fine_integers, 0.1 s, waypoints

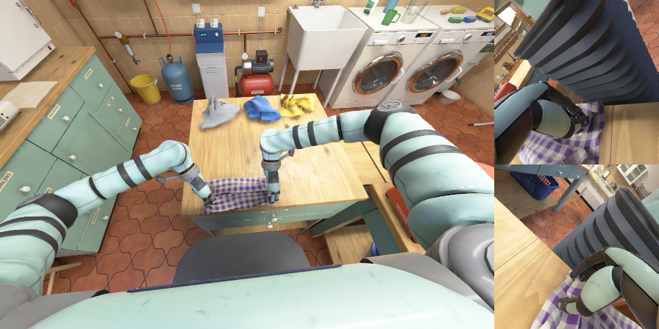R 323 -129 840, -4 0 -100, -100 6 4, 33, tips 12 16 105, 18 62 105, 3 63 106. L 315 113 854, -4 -3 -100, 73 68 -5, 0, tips 15 -41 102, 16 -49 106, 4 -37 101. Base. Head -6 54. Camera 97 -7 1424, 53 -6 -85, -10 -100 1
32290,-12895,83997,21395,-22609,-411,3343,1238,1639,10468,1763,6233,10536,318,6251,10563,31549,11327,85385,-12427,-28608,729,0,1468,-4052,10199,1602,-4908,10649,370,-3669,10103,0,0,0,-999,9487

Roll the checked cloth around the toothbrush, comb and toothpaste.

32400,-12985,84520,21034,-23018,-325,3504,1256,1640,10470,1759,6229,10534,323,6247,10559,31454,11377,85544,-12388,-28631,791,0,1572,-5693,9353,1655,-2824,9728,371,-3555,9952,0,0,0,-982,9436
